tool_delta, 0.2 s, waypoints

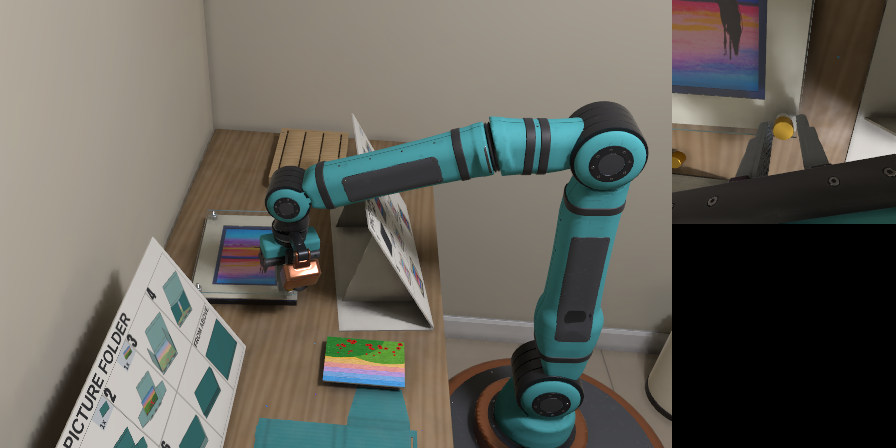R -56 947 1019, -1 100 1, 95 0 31, 28. Base. Camera 1001, 3 61 79, 100 -4 0

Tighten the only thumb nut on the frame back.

R501500499499500536485 B500500500
